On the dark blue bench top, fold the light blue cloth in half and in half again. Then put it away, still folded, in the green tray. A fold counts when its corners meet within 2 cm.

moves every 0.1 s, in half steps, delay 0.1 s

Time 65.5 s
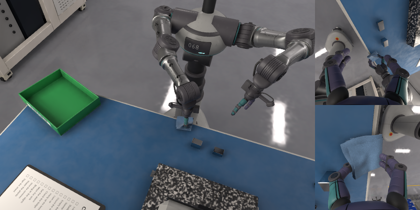C552 R531687376510599505520493598042t500473596i508526597m492526597e509641427 L569652364474596491426474437060t500536596i508464597m492465597e619618408

R500498500
hold
R500496500
R499494501
R499490501
R500486500
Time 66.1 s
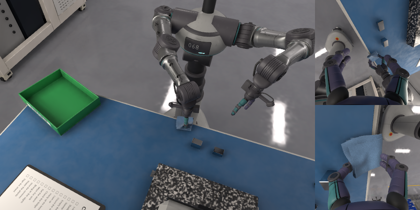C552 R531686376510599505520493598044t500472596i508527597m492527597e509640427 L569652364474596491426474437060t500536596i508464597m492465597e619618408

R501476501497500500500
R502468504495500503500
R500468506492500503500
R500472506488500505500
R502482513478500510500e454462513
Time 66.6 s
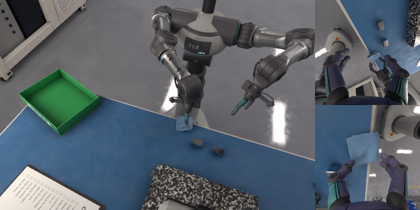C552 R531680377508600501520497598044t500472596i508527597m492527597e506635428 L569652364474596491426474437060t500536596i508464597m492465597e619618408

R506492521464500514500e443454519
R509496532450502514500
R511500539442502518500
R511502539437500519500e499432531
R509504535439500518500e520448523
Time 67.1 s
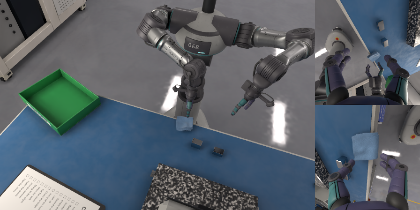C552 R532677382496593465519535592044t500472596i508527597m492527597e495621433 L569652364474596491426474437060t500536596i508464597m492465597e619618408

R507510525441502515500e530472511
R504518517446502513500e535496496
R502528510447502512500e537520482
R502536507448500510500e539540473
R502542507451500510500e543556469
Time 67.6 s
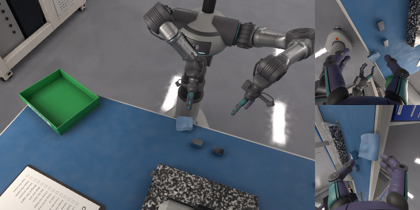C552 R533681387484562423512579561044t500472596i508527597m492527597e502615435 L569652364474596491426474437060t500536596i508464597m492465597e619618408

R502542507455500508500e535572469
R502536504461500508500e523574475
R500530503468502506500e520564483
R500518503482502503500
R500506503493500502500
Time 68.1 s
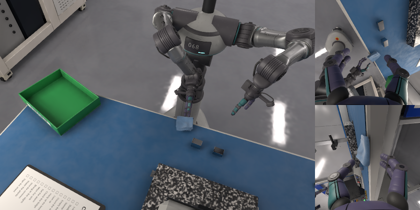C552 R533690388481527406505596526044t500472596i508527597m492527597e511632428 L569652364474596491426474437060t500536596i508464597m492465597e619618408

hold
hold
R497500492506500500500t500501500i500499500m500499500
R495500485510500498500t500505500i500495500m500495500
R493498481511500496500
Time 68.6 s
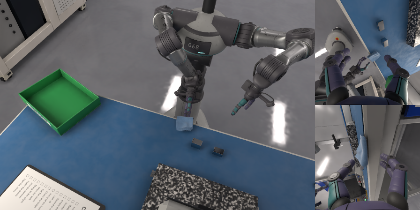C552 R533691388481525405505597525044t500472596i508527597m492527597e511633428 L570652364474596491426474437060t500536596i508464597m492465597e619618408

R493498478511500496500t500505500i500495500m500495500
R493498481511500496500t500505500i500495500m500495500
R495498485510500498500t500505500i500495500m500495500
R498498490t500505500i500495500m500494500
R500500497t500505500i500495500m500494500
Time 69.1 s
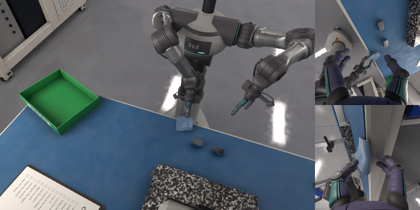C552 R531691383482535408507594534029t500479596i508520597m492520597e508630428 L569652364474596491426474437060t500536596i508464597m492465597e619618408

Rt500505500i500495500m500494500
R499498501503500500500t500505500i500495500m500494500
R499484499508500499500t500505500i500495500m500494500
R499468499514500496500t500505500i500495500m500494500
R498458496518500495500t500505500i500495500m500494500e475456516
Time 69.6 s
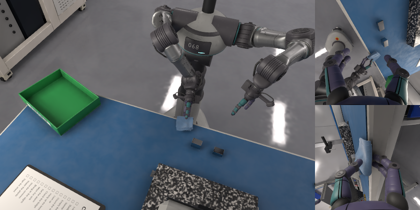C552 R531690382482538409507592537014t500487596i508513597m492511597e507629429 L569652364474596491426474437060t500536596i508464597m492465597e619618408

R498454496521500494500t500505500i500494500m500494500e473456519
R500456497520500496500t500505500i500494500m500494500e480460520
R500464497515500498500t500505500i500494500m500494500
R499480499510500498500t500505500i500494500m500493500
Rt500506500i500494500m500493499
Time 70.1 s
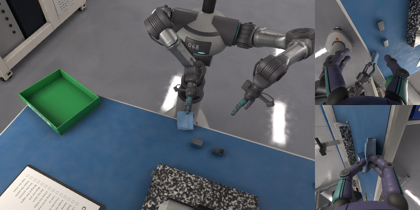C552 R531679381483553417511585552000t500493596i508506597m492504598e502618434 L570652364474596491426474437060t500536596i508464597m492465597e619618408

R500498500t500507499i500493499
Rt500505498i500496498
Rt500510495i500492496m500490495
Rt500514492i500488494m500486493
Rt500516491i500487493m500485492
Ri500487494
hold
Rt500516492
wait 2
R482490503500502500500
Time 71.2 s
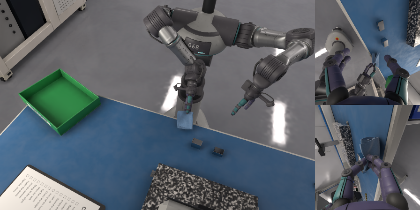C552 R531679381483555418511584554000t500494598i508503598m492503599e501617434 L569652364474596491426474437060t500536596i508464597m492465597e619618408

R455474506500506500500
R430460507500510500500
R415450508500514500500e442464542
R407448509500516500500e436466548
R401450509500516500500e438470555
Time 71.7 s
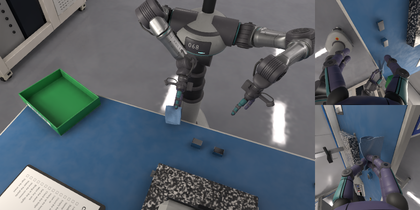C552 R518671382478555419515584553000t500494598i508503598m492503599e492611440 L569652364474596491426474437060t500536596i508464597m492465597e619618408

R399458509500514500500e443476556
R399468509503516500500e447486551
R400482508503516500500
R403492507500516500500
R404498509500514500500
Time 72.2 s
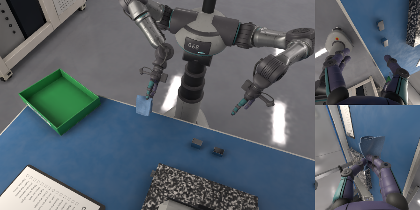C552 R491662384467556424522583551000t500494598i508503598m492503599e477606453 L569652364474596491426474437060t500536596i508464597m492465597e619618408

R404500509500514500500
R404500509500516500500e462516531
R401500509500516500500
R401500509500516500500
R400500508500514500500
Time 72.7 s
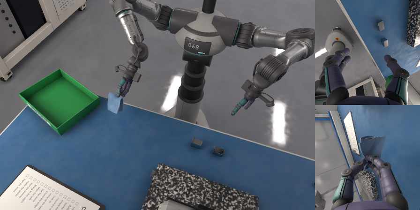C552 R467661386458556429529583548000t500494598i508503598m492503599e467609462 L569652364474596491426474437060t500536596i508464597m492465597e619618408

R399500509500516500500
R396502509501516501500e481518513
R396502509503516500500e482520505
R393502509501516499500
R384508510500518500500
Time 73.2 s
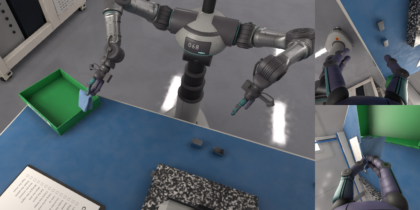C552 R437662388448557436536582544000t500494598i508503598m492503599e461613465 L569652364474596491426474437060t500536596i508464597m492465597e619618408

R373518511500520500500
R373528511500520500500e487556467
R383530509500518500500e485576465
R418522508500512500500e488564471
R463510505500506500500
